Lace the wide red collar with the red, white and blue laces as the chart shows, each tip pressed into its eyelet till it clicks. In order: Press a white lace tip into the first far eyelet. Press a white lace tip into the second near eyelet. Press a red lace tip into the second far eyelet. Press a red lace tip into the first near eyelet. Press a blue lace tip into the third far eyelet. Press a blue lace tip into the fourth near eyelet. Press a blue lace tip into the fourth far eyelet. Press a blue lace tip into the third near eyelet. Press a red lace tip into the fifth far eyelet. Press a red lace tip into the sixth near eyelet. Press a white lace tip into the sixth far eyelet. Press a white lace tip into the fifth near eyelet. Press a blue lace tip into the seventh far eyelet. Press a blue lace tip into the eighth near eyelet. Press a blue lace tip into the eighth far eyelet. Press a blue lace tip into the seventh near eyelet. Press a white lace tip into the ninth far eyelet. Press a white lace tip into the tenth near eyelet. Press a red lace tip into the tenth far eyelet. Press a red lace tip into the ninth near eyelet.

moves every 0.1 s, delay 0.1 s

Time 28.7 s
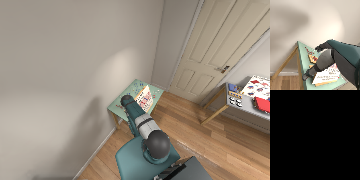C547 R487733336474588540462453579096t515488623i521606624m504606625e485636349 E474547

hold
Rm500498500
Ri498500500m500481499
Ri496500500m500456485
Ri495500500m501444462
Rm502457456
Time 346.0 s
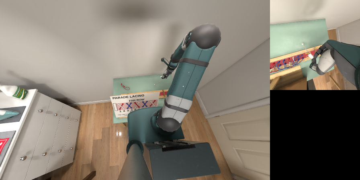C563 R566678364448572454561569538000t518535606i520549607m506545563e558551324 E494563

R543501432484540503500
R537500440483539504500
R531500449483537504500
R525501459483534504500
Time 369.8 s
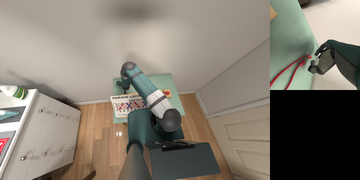C563 R458737393517579559404500529010t518529607i518565608m507544574e491608338 E494563

R500510500t500501500
R500506499t499497500i500495500
Ri500494500
hold
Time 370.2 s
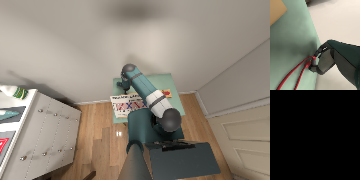C563 R458741394517579559404499529006t518531607i519559608m507544574e491612338 E494563

Ri501495500
Rt500501500i500499499
Rt501504499i501497498m500500499
Rt501507498i501495497m500500497
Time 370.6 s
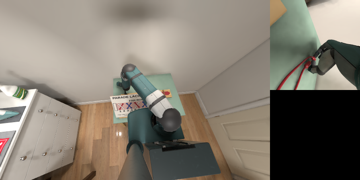C563 R458741394517579559404499529006t517528606i519555608m507544574e491612338 E494563

Rt501508497i501493496
Rt500505498m500500497
Rt500505498i502492496m500500497
Rm500500497
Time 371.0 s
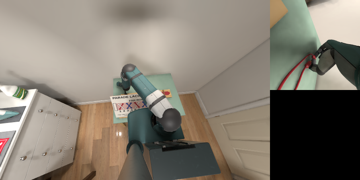C563 R458741393517579559404499529002t518533606i519555608m507544571e491612338 E494563

R500500501m500500497
R501498500m500500497
R501493500
R500486500t499502498m500500497
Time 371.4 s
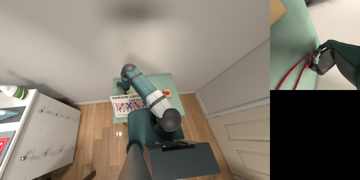C563 R458740393517579559404500529001t519534606i520555609m507544567e491611338 E494563

R500481501t499500499i500494497m500500497
R501481500t499499499i499494497
R501488500
Rm500500501
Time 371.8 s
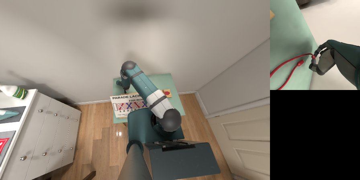C563 R458734393517579559404500529002t518533606i520555609m507544564e491605338 E494563

hold
hold
hold
R508500493495505503500
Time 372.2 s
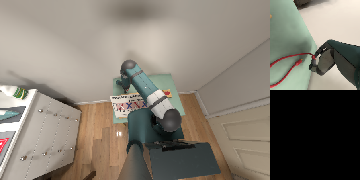C563 R459733393517579559404500529002t518532606i519554608m507544565e491604338 E494563

R516501484489511506500
R525502476483519511500
R531503470479526514500
R534503468477530515500
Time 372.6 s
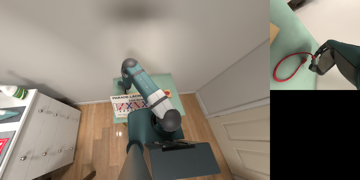C563 R465734387518588544410497543002t518532606i519554608m507544565e493600339 E494563

R534504470478530513500t499502499i501495496
R534510482485524509500t499503499i501494496m500501499
R532516495492517505500t499502499
R526517505497510502500t499501500i501495497
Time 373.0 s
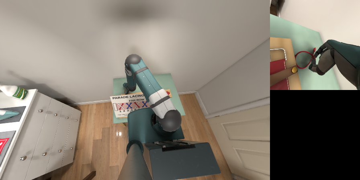C563 R476735375512598513432498574002t518532606i519554608m507544565e498596341 E494563

R518513509499506500500t499500499
R509507506m500499501
R504502503
Rt499502500i501495497
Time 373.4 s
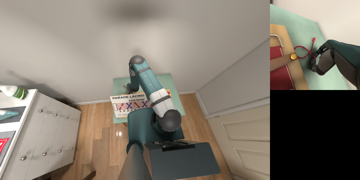C563 R486742376510599507443500582003t517532606i519554608m507545564e503601344 E494563

hold
Rt500501500i501496498
R500501500t500500499i500498499
Rt500498500i500501500
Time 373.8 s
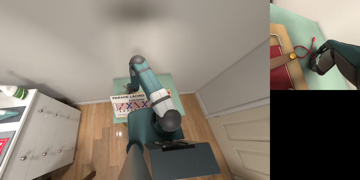C563 R486742376510599507443500582002t517532606i519554608m507544565e503601345 E494563

Rt500496500i500503500
Rt499494500i499505500
Rt499490500i498515499m500499504
Rt499494501i498512500m500500506
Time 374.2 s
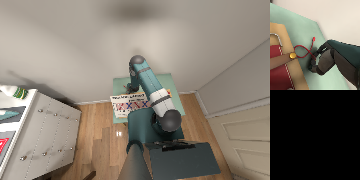C563 R486742376510599507443500582007t517528606i519557608m507544565e503601344 E494563

Rt500500501i499508500m500500506
Rm499500505
Rt501503500m499500504
R500499500
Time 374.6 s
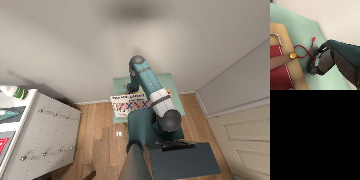C563 R486742376510599507443500582016t517524607i517568608m507544571e503601344 E494563

R500494500
R500488500
R500484500
R501483500500503502500
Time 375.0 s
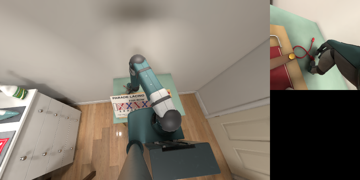C563 R486739376510599507443500582015t517526607i517568608m506544574e503599344 E494563

R507487502496515509500
R514493503493528516500
R514497504493528516500
R510498502495520512500
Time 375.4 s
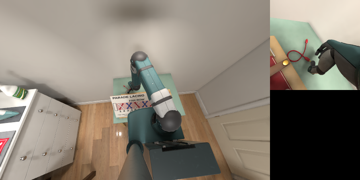C563 R488734376499600501462499592015t517526607i517568608m506544574e507594344 E494563

R505499501498510506500
hold
hold
hold
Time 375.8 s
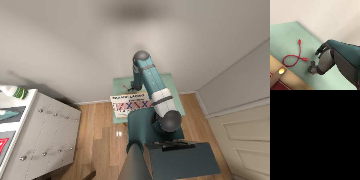C563 R490734377487599498479500598015t517526607i517568608m506544574e509594345 E494563

R491505494499507507500
R483509490498512513500
R486507492498509510500
R495502497499504504500
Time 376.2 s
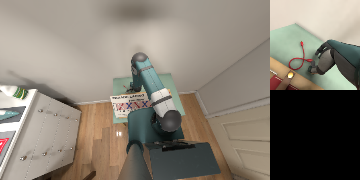C563 R486736374476597498490500599015t517526607i517568608m506544574e506597345 E494563

hold
hold
R499505500t500504500i501495500
R499510500
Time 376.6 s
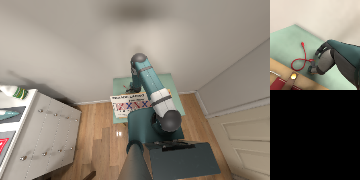C563 R485736374474597498492500600015t517526607i517568608m506544574e505598345 E494563

R500513499i501495500
R500514500t500502500i500495500
R500511500t500502500i500495500
R500506500t500502500i500495500
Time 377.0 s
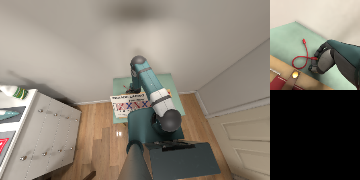C563 R485742374474597497491500600008t517530607i518562608m506544574e505603345 E494563

Rt500503500i501495500
Rt500503500i501495500
Rt500504500i501494500
Rt500500499i500499499
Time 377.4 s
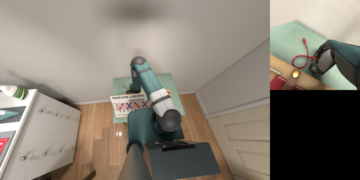C563 R485742374474597498491500600003t518532607i519558608m506544574e505604346 E494563

Rt500502498i500497497m500500499
Rt501505497i501495496m501500497
Rt500506497i501494496
Rt500505498i501494498m500500497
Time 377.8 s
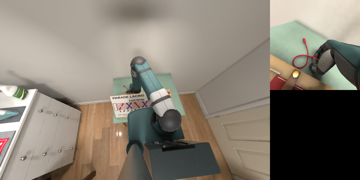C563 R485742374474597498491500600001t518534606i519556607m506544572e505604346 E494563

Rt499502499i500496499m500500497
Ri500497500m500500497
R500499500m500500497
R500497500i501496498m500500497
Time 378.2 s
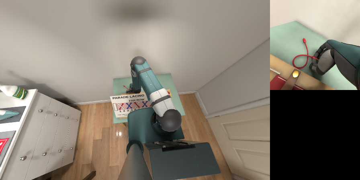C563 R485742374474597498491500600001t518534606i519556608m507544569e505604346 E494563

R500491500i501496498m500500497
R500486500
R500482501m500501499
R500481500
